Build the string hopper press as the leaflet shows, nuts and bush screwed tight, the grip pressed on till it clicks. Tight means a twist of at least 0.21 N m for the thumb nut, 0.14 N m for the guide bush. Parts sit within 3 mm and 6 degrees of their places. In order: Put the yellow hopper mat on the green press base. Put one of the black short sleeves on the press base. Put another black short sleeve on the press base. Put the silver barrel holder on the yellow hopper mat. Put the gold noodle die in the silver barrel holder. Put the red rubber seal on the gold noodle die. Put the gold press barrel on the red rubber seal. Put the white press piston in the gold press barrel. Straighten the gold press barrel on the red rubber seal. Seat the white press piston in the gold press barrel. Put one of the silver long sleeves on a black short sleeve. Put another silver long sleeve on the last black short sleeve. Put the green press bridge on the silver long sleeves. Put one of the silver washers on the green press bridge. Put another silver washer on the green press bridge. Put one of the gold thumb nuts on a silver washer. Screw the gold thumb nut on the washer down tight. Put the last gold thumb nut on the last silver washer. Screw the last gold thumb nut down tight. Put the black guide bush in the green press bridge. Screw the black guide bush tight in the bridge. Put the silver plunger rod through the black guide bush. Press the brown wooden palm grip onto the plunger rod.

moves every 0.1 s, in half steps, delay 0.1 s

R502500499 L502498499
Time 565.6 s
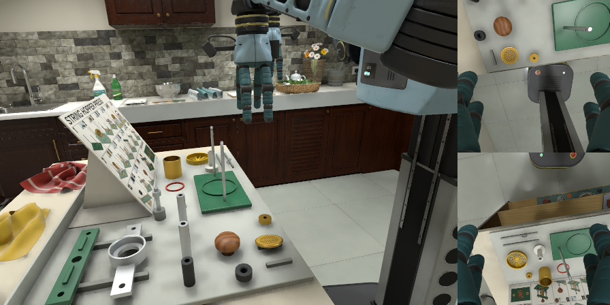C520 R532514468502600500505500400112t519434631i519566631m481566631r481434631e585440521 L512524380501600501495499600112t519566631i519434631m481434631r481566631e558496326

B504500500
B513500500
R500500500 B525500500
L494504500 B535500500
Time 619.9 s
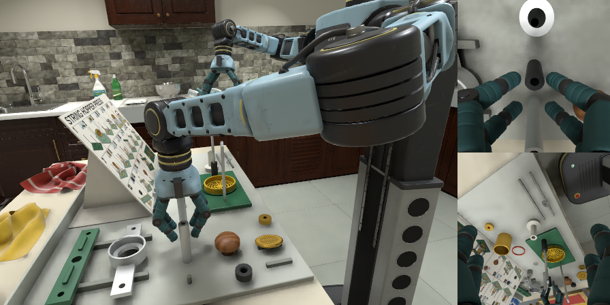C520 R493531492492597477595500469112t518434631i519566631m481566631r481434631e558494551 L475578362501600500598499522023t518520631i519480631m481481631r481519631e534507314

Lt500496500i500504500m500504500r500496500
Lt500495500i500504500m500504500r500496500
Lt500499499i500502499r500498499
Lt500495499i500507498m500506498r500494498
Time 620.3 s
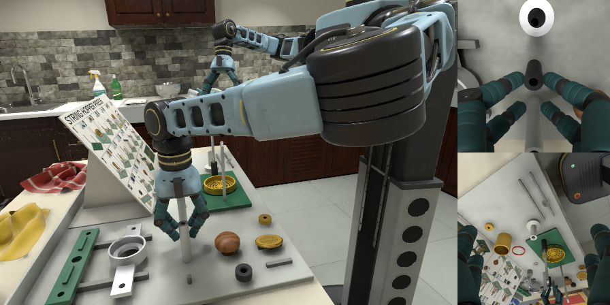C520 R493531492492597477595500469112t518434631i519566631m481566631r481434631e558494551 L475578362501600500598499522017t518516631i519483631m481484631r481515631e534507314

hold
Lt500495499i500508498m500505498r500495498
Lm500504499r500496499
Lt500494498i500509497r500497499
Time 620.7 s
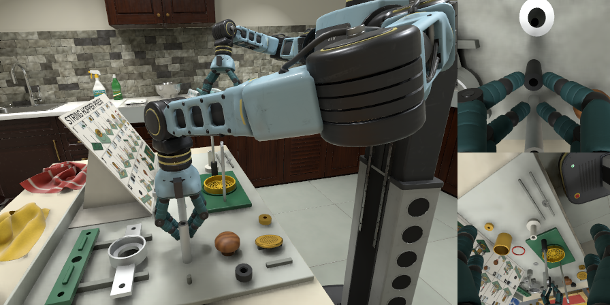C520 R493531492492597477595500469112t518434631i519566631m481566631r481434631e558494551 L475578362501600500598499522016t518516631i519484631m481489629r481510629e534507314

hold
Lm500502500r500498500
hold
Li500510497
Lm500501499r500499499
hold
L502496499i500509497
L501478502
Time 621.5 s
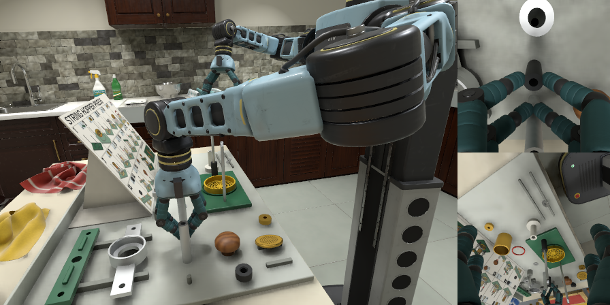C520 R493531492492597477595500469112t518434631i519566631m481566631r481434631e558494551 L475578362501600500598499522015t518515631i519484631m481492628r481507628e534507314

L501456502t500493497i500511496m500502499r500498499
L501424504
L502400501m500503499r500497499
L502386501t500493498i500512495
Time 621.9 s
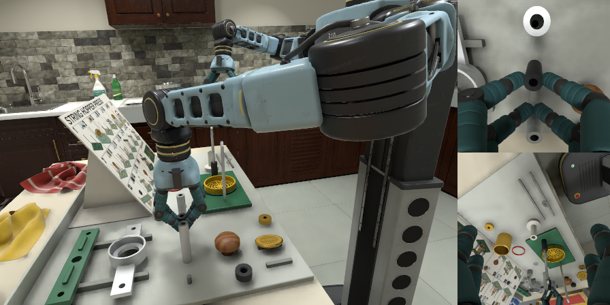C520 R493531492492597477595500469112t518434631i519566631m481566631r481434631e558494551 L475572362501600500598499522015t518515631i519484631m481493628r481507628e534505313

L502384499500498500500t500492497i500514494m500504498r500496498
L505394505500490500500e494458502
L510408512500480500500i500513495
L516424520499470498500
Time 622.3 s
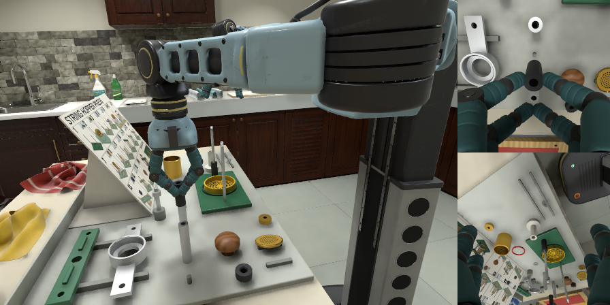C520 R493531492492597477595500469112t518434631i519566631m481566631r481434631e558494551 L475553362500600500597500524014t518515631i519485631m481493628r481506627e534499312

L521438523499464498500
L522446525499460498500
L522446527500458500500
L524448526500456500500
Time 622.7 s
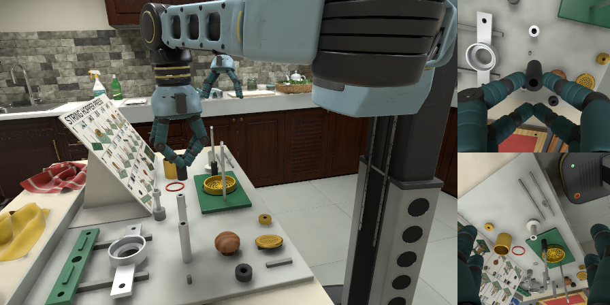C520 R493531492492597477595500470112t518434631i519566631m481566631r481434631e558493551 L478541366501600500591499542014t518515631i519485631m481493628r481506627e533495313

L526446526500456500500
L528448525500458500500
L527448523500458500500
L526450526502458499500
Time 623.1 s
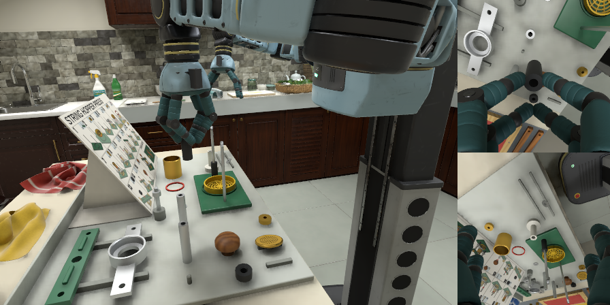C520 R493531492492597477595500469112t518434631i519566631m481566631r481434631e558493551 L482532371500600500575500566014t518515631i519485631m481493628r481506627e532491314

L523456529501456498500
L522470535499456498500
L523484539499456498500
L525494543500458500500
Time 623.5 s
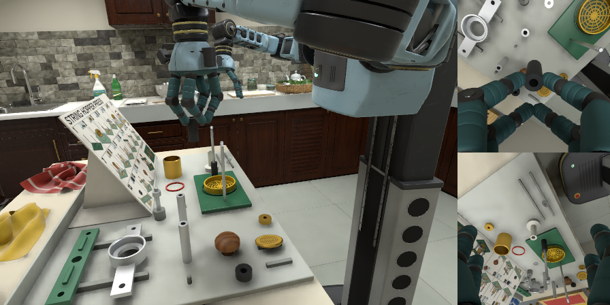C520 R493531492492597477595500469112t518434631i519566631m481566631r481434631e558493551 L486525376501600500556499583014t518515631i519485631m481493628r481506627e530488317

L526498542500458500500
L526498542500458500500e486486518
L525496543502456499500
L523498545502456499500
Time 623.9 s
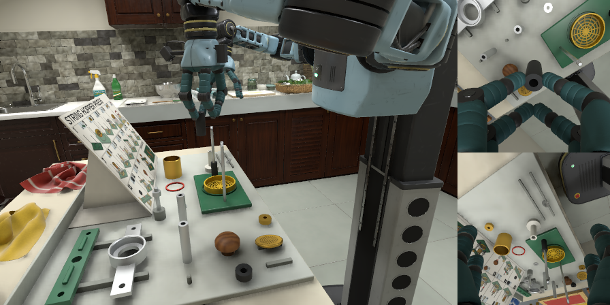C520 R493531493492597477595500469112t518434631i519566631m481566631r481434631e558494551 L490524383501600500534500594014t518515631i519485631m481493628r481506627e527486320

L524498547502458499500
L524500549500458500500
L524500547500458500500
L524498547500456500500
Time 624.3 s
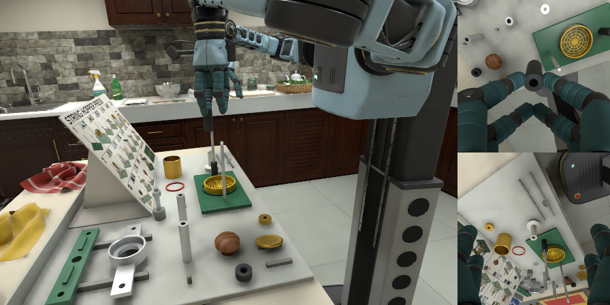C520 R493531493492597477595500469112t518434631i519566631m481566631r481434631e558494551 L493524391501600501512499599014t518515631i519485631m481493628r481506627e525485323

L525498545500458500500
L522500542501462502500
L520504534502468501500
L515512523502478499500
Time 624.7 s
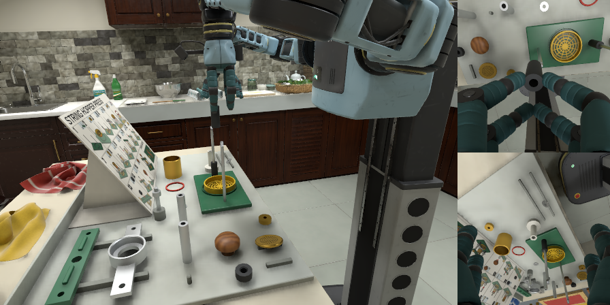C520 R493531493492597477595500469112t518434631i519566631m481566631r481434631e558494551 L497524399500600500485500599014t518515631i519485631m481493628r481506627e521483329

L511516511
L507514502
L504508499
hold
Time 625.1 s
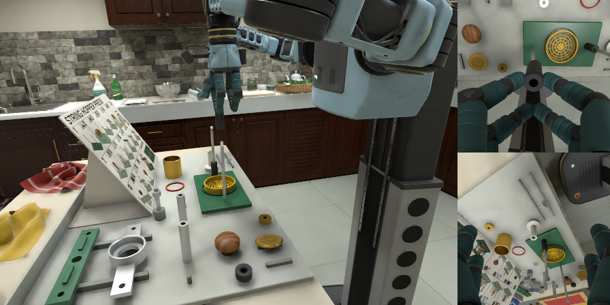C520 R493531493492597477595500469112t518434631i519566631m481566631r481434631e558494551 L498526402501600501478499598014t518515631i519485631m481493628r481506627e520484330

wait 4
L503500497
hold
hold
L501500498
hold
hold
L503508497
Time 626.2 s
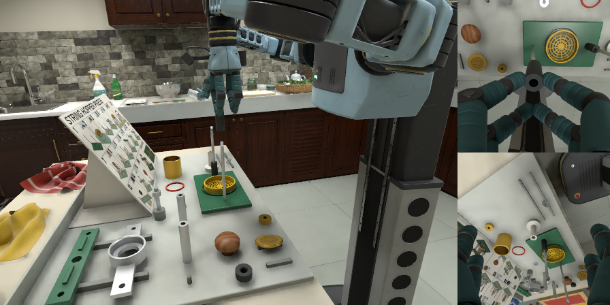C520 R493531493492597477595500469112t518434631i519566631m481566631r481434631e558494551 L498527402501600501478499598014t518515631i519485631m481493628r481506627e520484330

L505516496
L507524496
L507526496
L505522496
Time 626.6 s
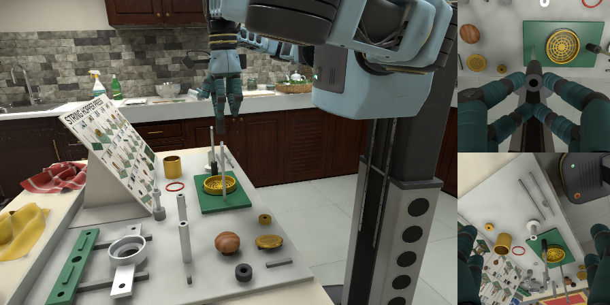C520 R493531493492597477595500469112t518434631i519566631m481566631r481434631e558494551 L499529401501600501478499598014t518515631i519485631m481493628r481506627e520485329

L501516498
L501510498
hold
hold
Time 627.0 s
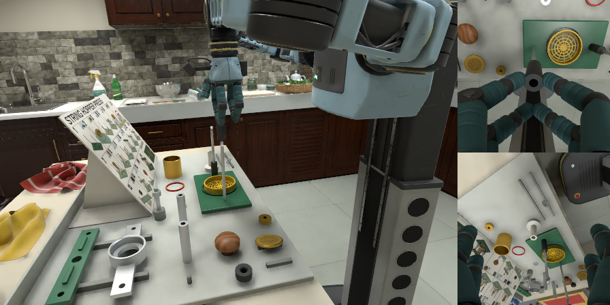C520 R493531493492597477595500469112t518434631i519566631m481566631r481434631e558494551 L499533401501600501478499598014t518515631i519485631m481493628r481506627e520487329

hold
hold
L503504497
L503508497
L503512497
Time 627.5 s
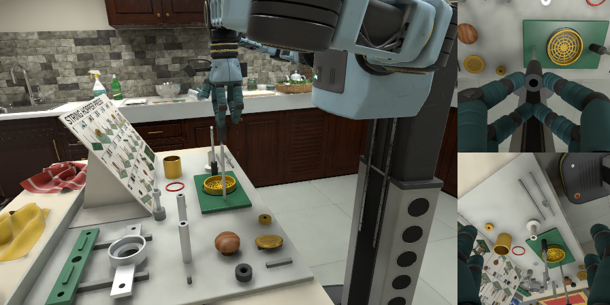C520 R493531493492597477595500469112t518434631i519566631m481566631r481434631e558494551 L499533401501600501478499598014t518515631i519485631m481493628r481506627e521487329

L503512497
L503514497
L503514497
L501514498
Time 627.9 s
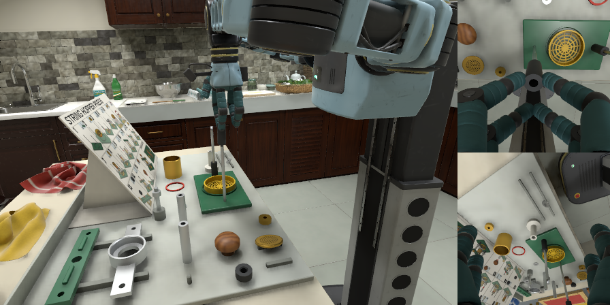C520 R493531493492597477595500469112t518434631i519566631m481566631r481434631e558494551 L499536401501600501478499598014t518515630i519485631m481493628r481506627e521488328

L502512499
L502512499
L504514499
L503514497
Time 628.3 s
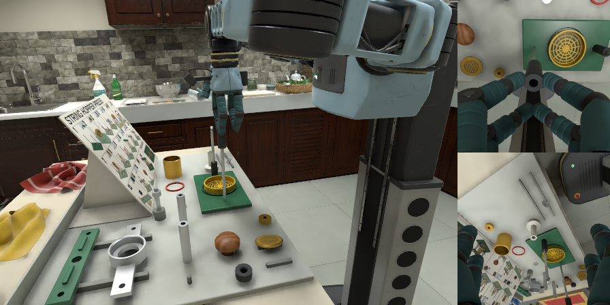C520 R493531493492597477595500469112t518434631i519566631m481566631r481434631e558494551 L499538401501600501478499598014t518515630i519485631m481493628r481506627e520489328

L501514498
L501514498
L502514499
L504514499
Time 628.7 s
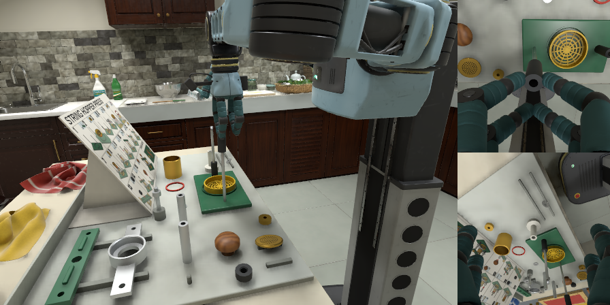C520 R493531493492597477595500469112t518434631i519566631m481566631r481434631e558494551 L499541401501600501478499598014t518515630i519485631m481493628r481506627e520490328

L503512497
L503512497
L503514497
L503514497
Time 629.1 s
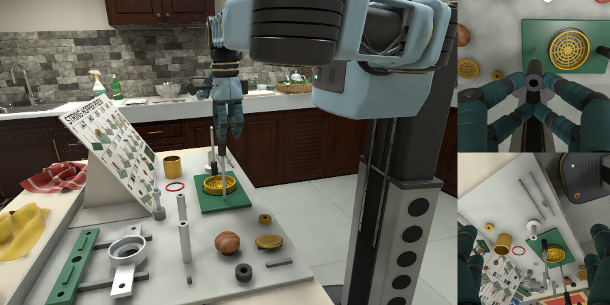C520 R493531493492597477595500469112t518434631i519566631m481566631r481434631e558494551 L499543401501600501478499598014t518515630i519485631m481493628r481506627e520491328

L503514497
L503514497
L503514497
L503514497
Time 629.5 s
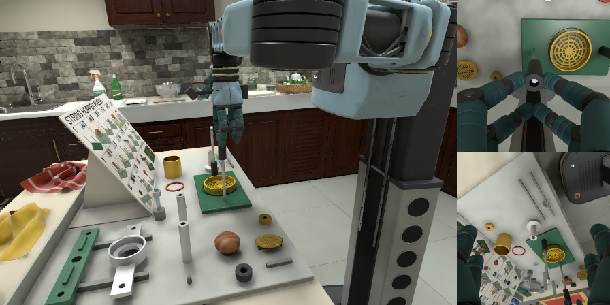C520 R493531493492597477595500469112t518434631i519566631m481566631r481434631e558494551 L499545401501600501478499598014t518515631i519485631m481493628r481506627e520492328

L503514497
L503514497
L503516497
L503516497
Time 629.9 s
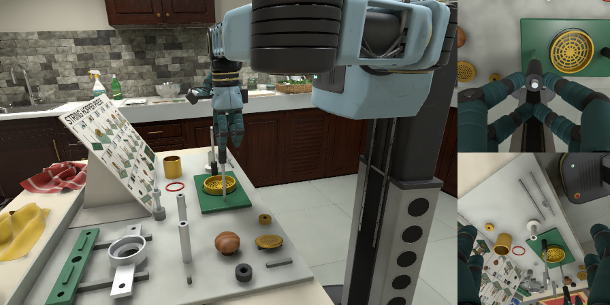C520 R493531493492597477595500469112t518434631i519566631m481566631r481434631e558494551 L499548401501600501478499598014t518515631i519485631m481493628r481506627e520494328

L503516497
L503514497
L503514497
L503514497
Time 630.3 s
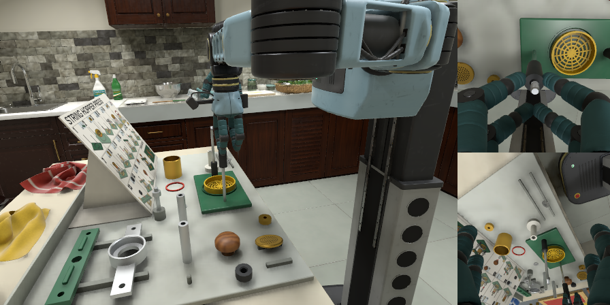C520 R493531493492597477595500469112t518434631i519566631m481566631r481434631e558494551 L499551401501600501478499598014t518516631i519485631m481493628r481506627e520495328

L503514497
L503514497
L501514498
L501514498
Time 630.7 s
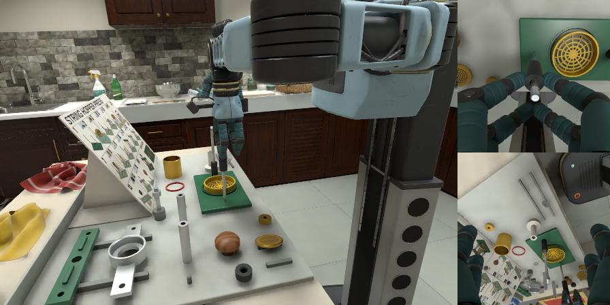C520 R493531493492597477595500469112t518434631i519566631m481566631r481434631e558494551 L499553401501600501478499598014t518516631i519485631m481493628r481506627e520496328

L502514499
L504514499
L504514499
L504514499
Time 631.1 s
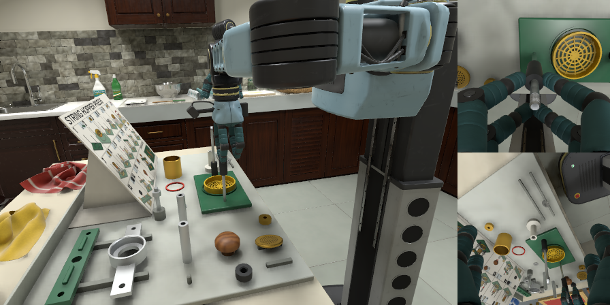C520 R493531493492597477595500470112t518434631i519566631m481566631r481434631e558494551 L499556401501600501478499598014t518515631i519485631m481493628r481506627e520497328

L503516497
L503516497
L503516497
L503514497
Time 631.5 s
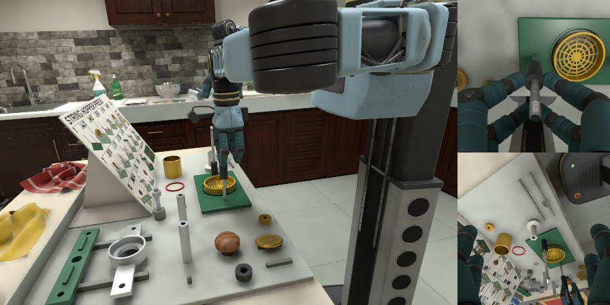C520 R493531493492597477595500469112t518434631i519566631m481566631r481434631e558494551 L499558401501600501478499598014t518516631i519485631m481493628r481506627e520498328

L503512497
L503512497
L503514497e499496502
L503514497
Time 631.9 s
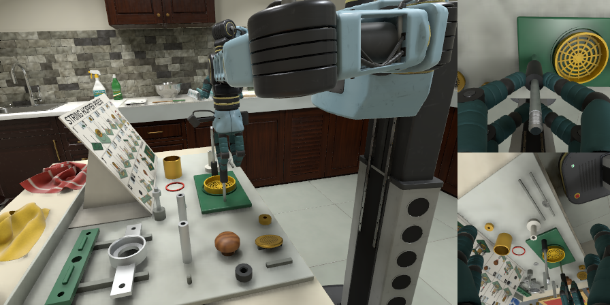C520 R493531493492597477595500469112t518434631i519566631m481566631r481434631e558494551 L499561401501600501478499598014t518516631i519485631m481493628r481506627e520499328

L501514498
hold
hold
hold
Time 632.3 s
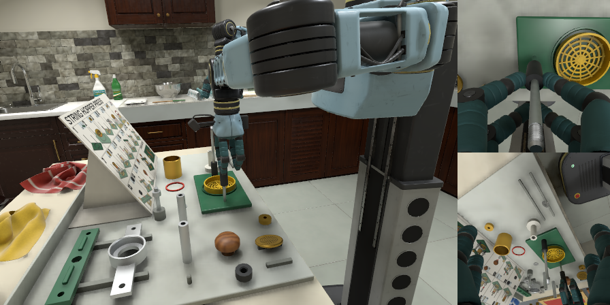C520 R493531493492597477595500469112t518434631i519566631m481566631r481434631e558494551 L499563401501600501478499598014t518516631i519485631m481493628r481506627e520499328

hold
Lt500496499i500507498m500502500r500498500
Lt501500500i500499500m500499500r500499500
Lt500502500i500498500m500498500r500502500
Lt500504500i500496500m500496500r500504500
Lt500509500i500491500m500489501r500512501
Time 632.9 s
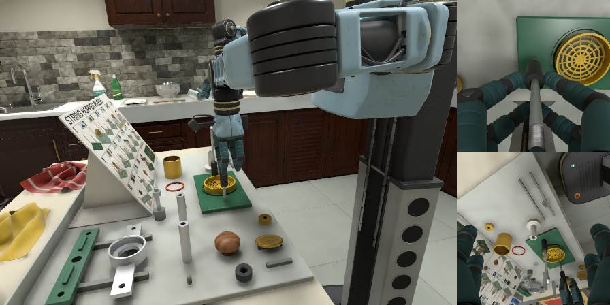C520 R493531493492597477595500469112t518434631i519566631m481566631r481434631e558494551 L499563401501600501478499598019t519518631i519483631m481491628r481508628e520499328

Lt500509500i500492500m500487502r500514502
Lt500504500m500488502r500513502
Lm500492502r500509502
Lm500495501
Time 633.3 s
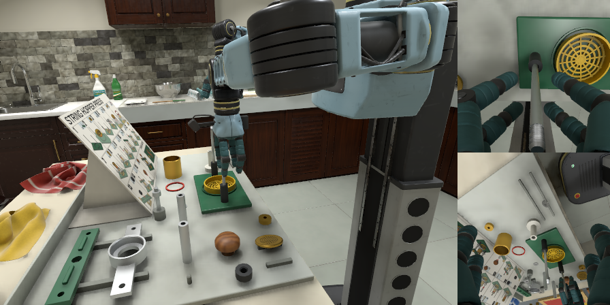C520 R493531493492597477595500469112t518434631i519566631m481566631r481434631e558494551 L499563401501600501478499598034t519526631i519476631m481479630r481521630e520499328

Lm500497501
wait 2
L503480497r500501500
L502458499
L502424499
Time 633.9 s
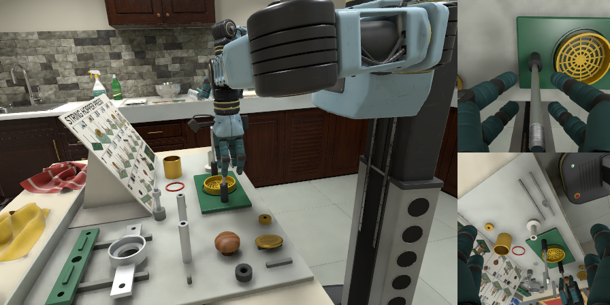C520 R493531493492597477595500469112t518434631i519566631m481566631r481434631e558494551 L499562401501600501478499598034t519525631i519475631m481475631r481524631e520499328

L504400499
L501386498
L499386496
L490402486
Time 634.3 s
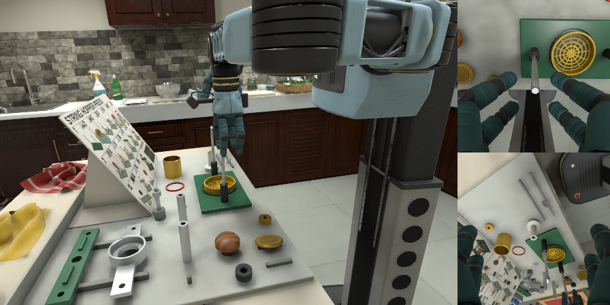C520 R493531493492597477595500469112t518434631i519566631m481566631r481434631e558494551 L499545401500600501478499597034t519525631i519475631m481475631r481525631e521491328

L476424474
L457454452
L439478432
L429496418
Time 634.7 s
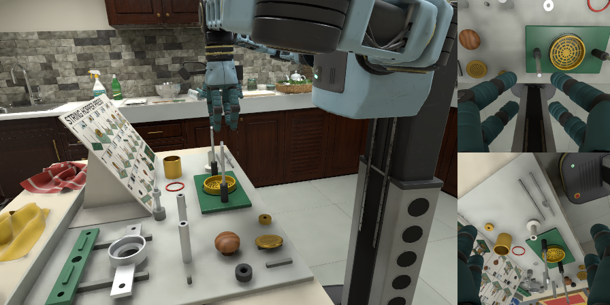C520 R493531493492597477595500469112t518434631i519566631m481566631r481434631e558494551 L495533398501600501478499598034t519525631i519475631m481475631r481525631e522487326

L424504415
L422508416
L421510418
L423518420
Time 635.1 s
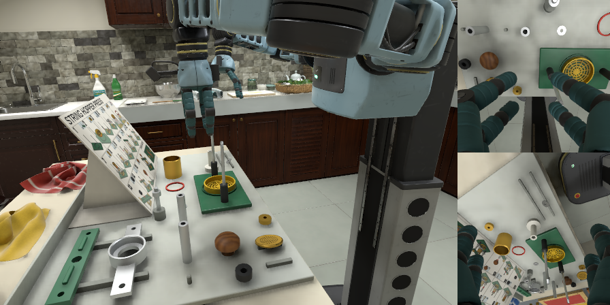C520 R493531492492597477595500469112t518434631i519566631m481566631r481434631e558494551 L481533382502600502478499598034t519525631i519475631m481475631r481525631e526489321

L426528421
L426540421
L424548424
L423554426
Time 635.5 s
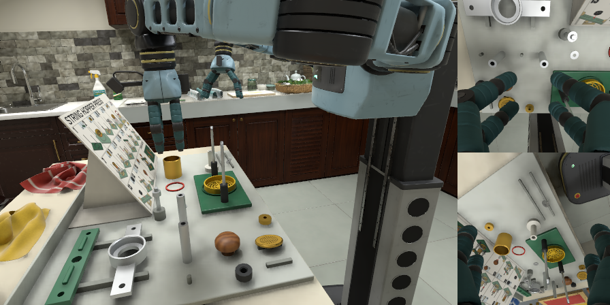C520 R493531493492597477595500469112t518434631i519566631m481566631r481434631e558494551 L468538369502600502478499598034t519525631i519475631m481475631r481525631e526492321

L424554428
L432548434
L441542444
L456534456
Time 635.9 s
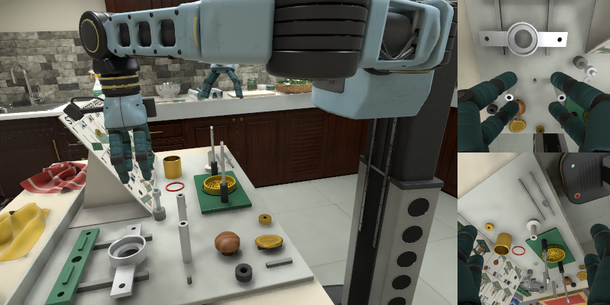C520 R493531492492597477595500469112t518434631i519566631m481566631r481434631e558494551 L455547358502600502478499598034t519525631i519475631m481475631r481525631e523495324

L470526469
L485514483
L494506493
hold
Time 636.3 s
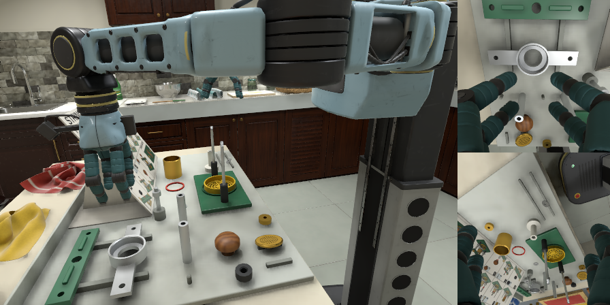C520 R493531492492597477595500469112t518434631i519566631m481566631r481434631e558494551 L450551353502600502478499598034t519525631i519475631m481475631r481525631e522496326

L502500499499500502500
hold
hold
hold
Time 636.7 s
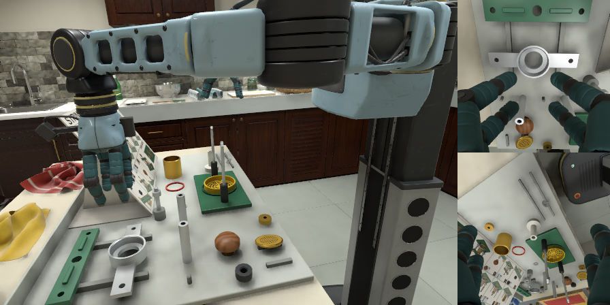C520 R493531493492597477595500469112t518434631i519566631m481566631r481434631e558494551 L449551353501600501478499598034t519525631i519475631m481475631r481525631e522496326

Lt500502501i500498501m500497501r500502501
Lt500512503i500488503m500488503r500512503
Lt500526503i500474503m500473503r500527503
Lt500535500i500465500m500465500r500535500
Lt500527497i500469497m500469497r500531497
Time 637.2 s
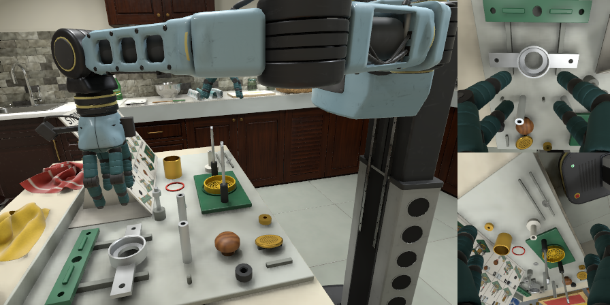C520 R493531492492597477595500469112t518434631i519566631m481566631r481434631e558494551 L449551352501600501478499598056t519537634i519465634m481465634r481535634e522496326

Lt500517497r500519497
Lt500507498
hold
hold
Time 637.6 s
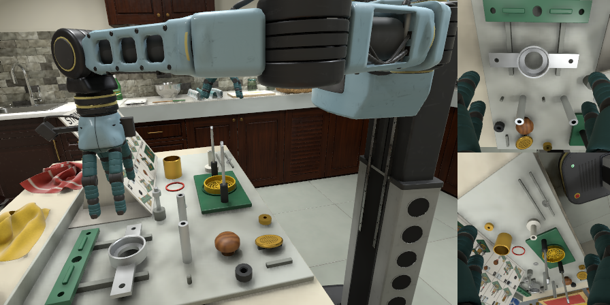C520 R493531492492597477595500469112t518434631i519566631m481566631r481434631e558494551 L449551352501600501478499598112t519565631i519435631m481435632r481565632e522496326

L502512499t500498500i500504501m500503501r500497501
L502526499t500494502i500510503m500509503r500491503
L502548499t500495500i500505500m500505500r500496500
L504564499t500491499i500509499m500508499r500492499e497520505
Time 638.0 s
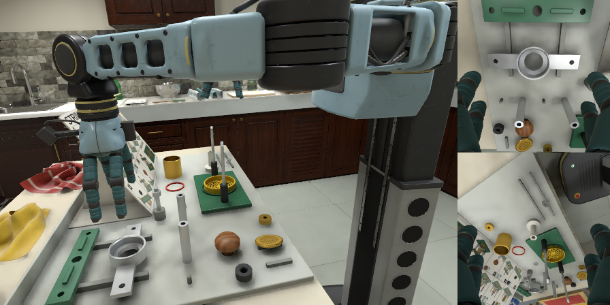C520 R493531493492597477595500469112t518434631i519566631m481566631r481434631e558494551 L449555352501600501478500598104t519561632i519441633m481440633r481560633e522498326

L504574499t500491499i500508499m500507498r500493498
L502578499t500490499i500510499m500509499r500491499
L502578499t500490500i500510500m500510500r500490500
L500578500t500495500i500504500m500504500r500491500
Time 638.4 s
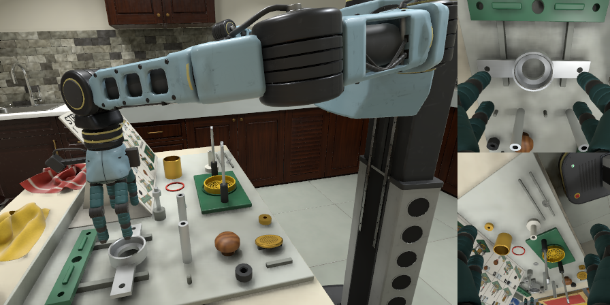C520 R493531492492597477595500469112t518434631i519566631m481566631r481434631e558494551 L449568353501600501478499597082t519549631i519451631m481449631r481551632e521502327

L502570499t500496500i500504500m500504500r500496500
L502560499m500504500r500497500
L504546499t500497500i500505500m500504500r500497500
L504532499t500499500i500501500r500498500
